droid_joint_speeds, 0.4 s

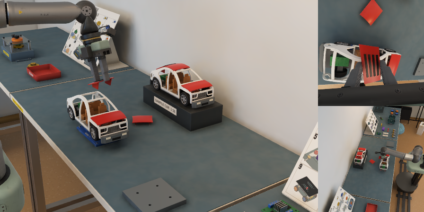R joints -81 63 -90 96 46 80 -29, 501 207 185, 6 -32 -95, 29 -90 32, 37. Torso joints 525. Base. Camera -78 -1051 671, 50 77 -39, 84 -54 0

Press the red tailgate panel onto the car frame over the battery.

[-0.21, 0.33, -0.08, -0.15, -0.02, 0.35, 0.88, 0.76, -0.002, 0.000, 0.000, 0.000]
